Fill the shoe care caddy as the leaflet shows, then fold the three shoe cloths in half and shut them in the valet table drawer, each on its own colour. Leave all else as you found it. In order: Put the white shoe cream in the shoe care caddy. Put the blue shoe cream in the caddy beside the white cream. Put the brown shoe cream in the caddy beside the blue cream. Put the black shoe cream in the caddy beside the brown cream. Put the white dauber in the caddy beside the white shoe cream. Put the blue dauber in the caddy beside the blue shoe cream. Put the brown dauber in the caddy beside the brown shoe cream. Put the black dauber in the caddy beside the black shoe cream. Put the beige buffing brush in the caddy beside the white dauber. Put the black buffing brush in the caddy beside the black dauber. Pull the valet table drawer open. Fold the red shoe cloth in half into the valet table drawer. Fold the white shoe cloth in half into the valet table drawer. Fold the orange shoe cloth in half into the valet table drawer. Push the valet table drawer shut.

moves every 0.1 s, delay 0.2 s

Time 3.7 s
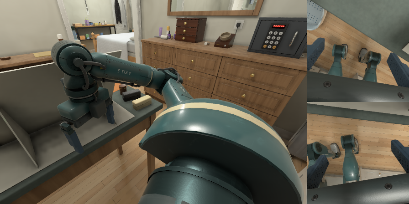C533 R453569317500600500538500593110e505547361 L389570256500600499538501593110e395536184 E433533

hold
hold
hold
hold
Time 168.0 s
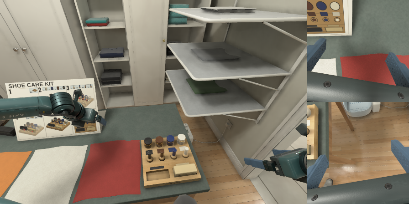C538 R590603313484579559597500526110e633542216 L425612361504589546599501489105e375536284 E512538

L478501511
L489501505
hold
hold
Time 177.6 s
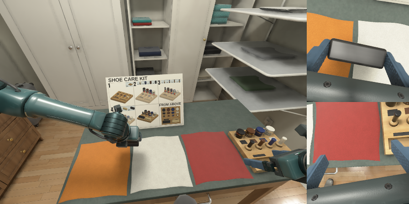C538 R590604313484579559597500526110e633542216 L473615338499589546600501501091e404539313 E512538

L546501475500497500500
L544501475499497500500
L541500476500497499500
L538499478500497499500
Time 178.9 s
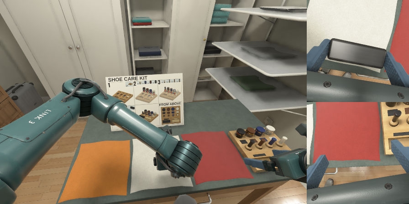C538 R590604313484579559597500526110e633542216 L512616316494589545599501512091e450548323 E512538

L500500500500499500500 B503492500
B504489500
B505485500
B506482499
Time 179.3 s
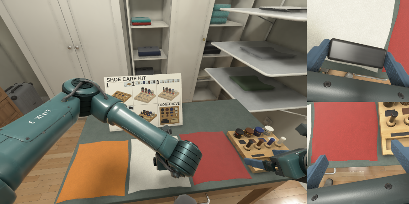C538 R590604313484579559597500526110e632542216 L512616316494589545599501513091e450548323 E512538

B507479499
B508477500
B509474500
B510472500
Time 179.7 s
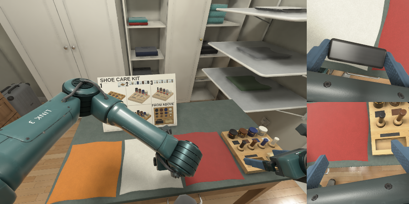C538 R590604313484579559597500526110e631542216 L512616316494589545599501513091e449548323 E512538

B511469499
B511467499
B512466499
B512465500
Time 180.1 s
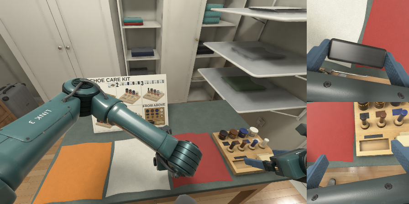C538 R590603313484579559597500526110e631542216 L512616316494589545599501513091e448548323 E512538

B513464500
B513462499
B514461499
B513461499
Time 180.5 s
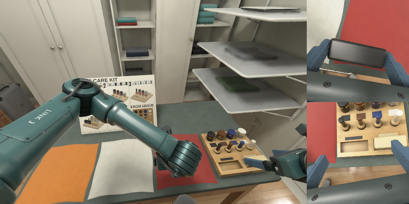C538 R590603313484579559597500526110e631542216 L512616316494589545599501513091e448548323 E512538

B513461500
B514461500
B514463499
B513463499
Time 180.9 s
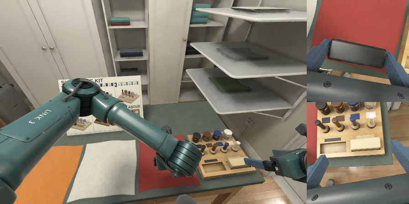C538 R590603313484579559597500526110e630542216 L512616316494589545599501513091e448548323 E512538

B512463499
B512465500
B512467500
B511469499
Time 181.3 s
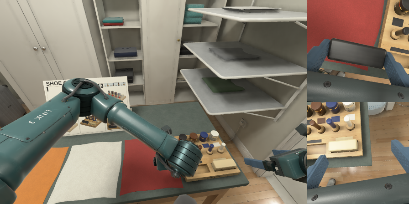C538 R590604313484579559597500526110e630542216 L512616316494589545599501513091e448548323 E512538

B510471499
B509473500
B508476500
B508478500
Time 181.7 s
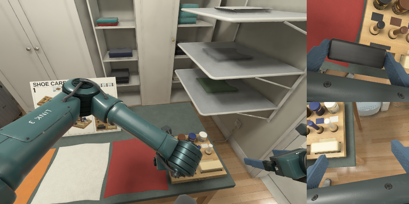C538 R590604313484579559597500526110e631542216 L512616316493589545599501513091e448548323 E512538

B507481499
B505484499
B504488500
B503491500
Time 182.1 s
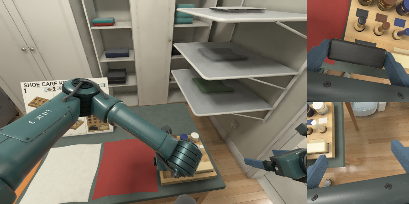C538 R590604313484579559597500526110e631542216 L512616316493589545599501513091e449548323 E512538

B502494500
B501497500
hold
hold
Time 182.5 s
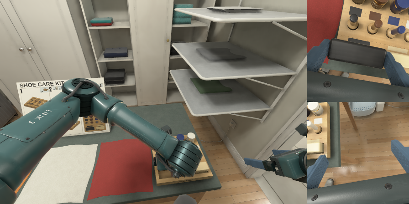C538 R590604313484579559597500526110e632542216 L512616316494589545599501513091e450548323 E512538

L501506500
L503513501
L504519501
L504522501
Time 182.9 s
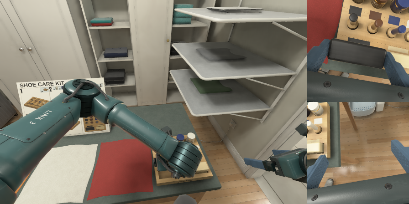C538 R590604313484579559597500526110e633542216 L513618316494589545599501513091e451549323 E512538

L503521500
L502518500
L501515499
L500512499
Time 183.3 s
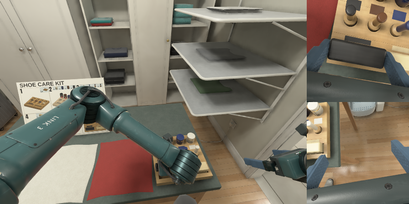C538 R590604313484579559597500526110e633542216 L514627316493589545599501513091e453553322 E512538

L500507499
hold
hold
hold
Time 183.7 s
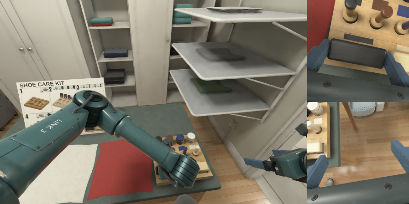C538 R590604313484579559597500526110e633542216 L514631316494589545599501513091e453556321 E512538

L500503500
L500507501
L499508501
L499508501
L499508501
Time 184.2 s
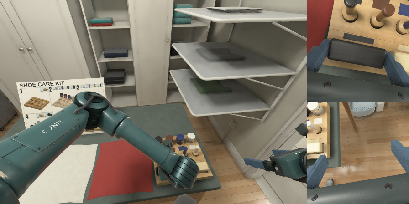C538 R590604313484579559597500526110e633542216 L514633316493589545599501513091e454557321 E512538

L500508501
hold
L500502501500500500500
hold
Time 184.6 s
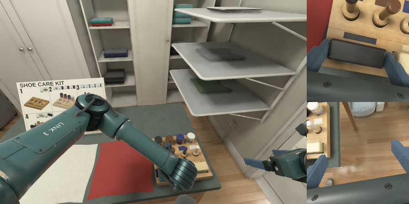C538 R590603313484579559597500526110e633542216 L514636316493589545599501513091e454559321 E512538

hold
L500502501500500500514
L500502501500500500507
hold
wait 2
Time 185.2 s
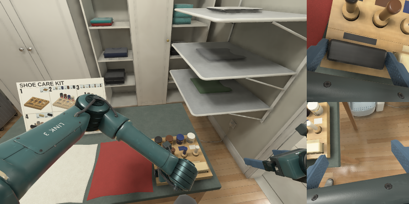C538 R590604313484579559597500526110e633542216 L514636316493589545599501513098e454559320 E512538

hold
L500492498
L500482496
L501474495
L500470495500500500497
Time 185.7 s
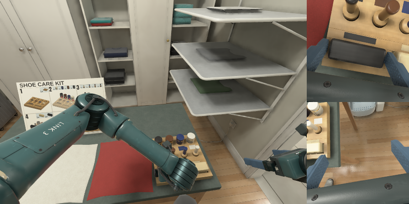C538 R590604313484579559597500526110e633542216 L514634316493589545599501513098e454559321 E512538

L495469499
L486472504500501500494
L474479512500502500500
L463486520500503500494
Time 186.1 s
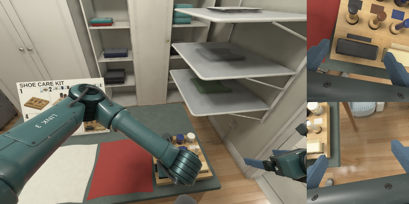C538 R590604313484579559597500526110e632542216 L513621315494589545599500513091e452552322 E512538

L458491524500504501500
L457492525500504501494
L457492523500503500500
L456491522500503500494
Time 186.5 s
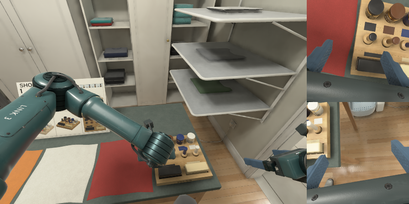C538 R590604313484579559597500526110e633542216 L497615323496589545600501507080e434544324 E512538

L459492521500503500500
L463492521500503500494
L472493516500503501500
L481495510500502501494
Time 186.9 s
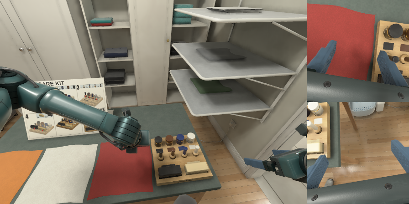C538 R590604313484579559597500526110e633542216 L478611333499589545600500503068e411538317 E512538

L491497505
L497499502
hold
hold
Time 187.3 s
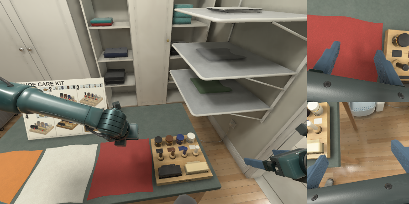C538 R590604313484579559597500526110e633542216 L471609337499589545600501500061e400535311 E512538

B499500501
B493497507
B481493519
B467487533
B457483544
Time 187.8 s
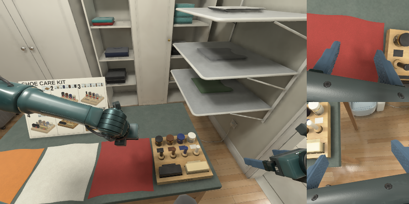C538 R590604313484579559597500526110e632542215 L471610336499589545600501500061e401535312 E512538

B449479552
B446477555
B445477556
B449479552
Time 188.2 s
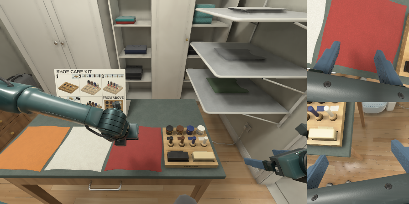C538 R590604313484579559597500526110e632542216 L471609337499589545600501500061e402535317 E512538

B456482545
B466486535
B479492522
B492497509
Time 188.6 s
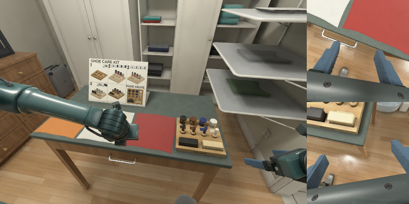C538 R590603314484579560597500526110e632542217 L471609337499589546600501500061e401535315 E512538

hold
hold
hold
hold
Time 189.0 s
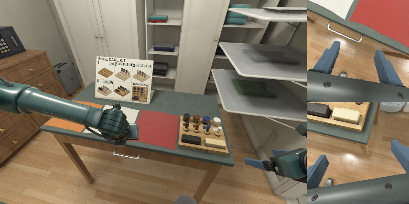C538 R590604313484579559597500526110e633542216 L471609337499589545600501500061e400535311 E512538

hold
hold
E502501
E513506
E528514
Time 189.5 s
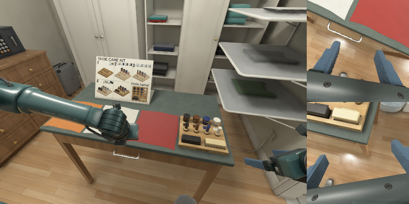C538 R590604313484579559597500526110e633542216 L471609337499589545600501500061e400535311 E512538

E535518
E527514
hold
hold
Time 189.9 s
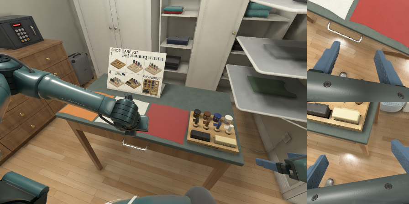C541 R598602304491579561599500515110e630541203 L483608340504589545599501489061e410534322 E518541

hold
hold
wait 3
L501501499499500499500
L504503497497500498500
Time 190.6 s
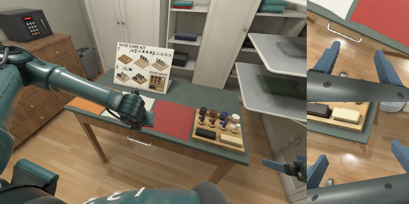C542 R601602301493579561599500512110e629540198 L486608341505589545599501486061e413534325 E520542

L507505493495500497500
L511507490492501495500
L515509487489501493500
L519509484487500490500
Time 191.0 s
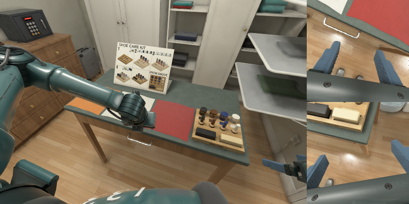C542 R601602301493579561599500512110e629540198 L489610338509591540599497486061e413535325 E520542

L524508481485499488500e498514499
L528505479483499486500e498517498
L532502479482498483500
L535497480481497479500
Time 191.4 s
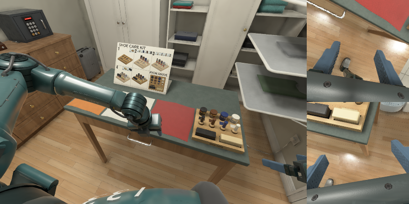C542 R601602301493579561599500512110e629541198 L498614331524595520597478489061e413539325 E520542

L539491483479495477500
L541484489479492475500
L542477496479489472500e495523494
L540470506480486470500
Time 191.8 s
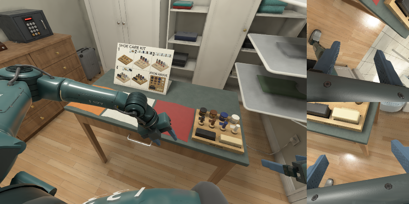C542 R601603301493579561599500512110e629541199 L514612323552585495585448506061e412546324 E520542

L536465517481483469500
L531462528482480467500
L523464535483477468500
L515468538484475469500
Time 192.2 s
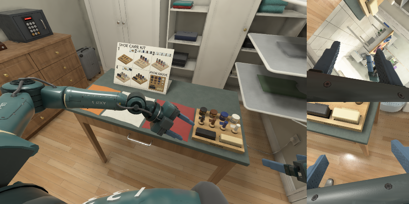C542 R601602301493579561599500512110e629540198 L531597327586551491550424541061e411555322 E520542

L509473534485474470500
L505479524487476472500e504534485
L503481511488478473500e508540480
L499483499487480474500e509541476
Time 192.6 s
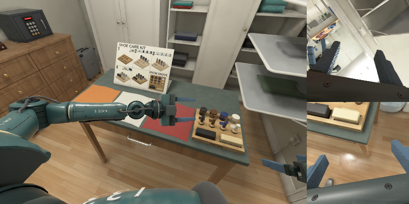C542 R601602301493579561599500512110e629540198 L537584342598508519493427568061e410567316 E520542

L494480494485481473500e511541472
L487480498481481473500e512541468
L476484509475479472500e511538464
L464494522467478471500e510534461
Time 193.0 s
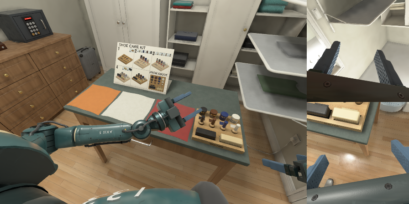C542 R601602301493579561599500512110e629540198 L536576343585479548448454572061e414585307 E520542

L454508530460478471500e508529460
L449522532457479471500e507525461
L451531526460481472500e506519464
L455536518462483474500e505515467
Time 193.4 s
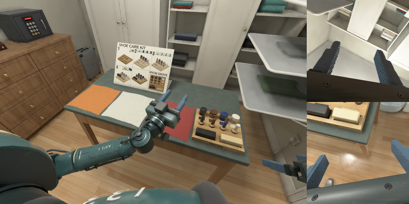C542 R601602301493579561599500512110e629540198 L519576353554485583419520556061e418599290 E520542

L458538511465485476500e504512469
L461539504467486477500e503511469
L464538497470486479500e503508471
L468536492473487481500e503506473
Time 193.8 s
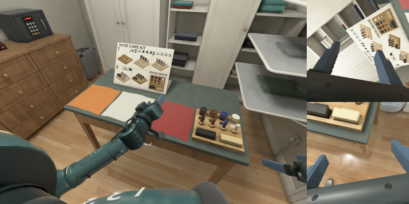C542 R601602301493579561599500512110e629540198 L499592360532519593429570510061e419606276 E520542

L472532489476488483500e502505475
L476529487478489485500e502503477
L479525485481491487500e502502479
L482521485484492489500e501502482
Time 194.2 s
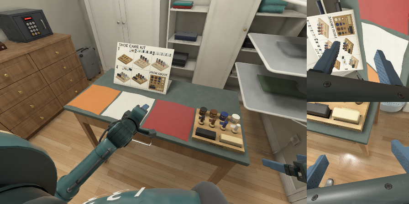C542 R601602301493579561599500512110e629540198 L485607356524547585454582468061e420609263 E520542

L485517487486493491500e501501485
L488513489489494493500e502500488
L491510491492496495500e501500490
L494507493494497496500
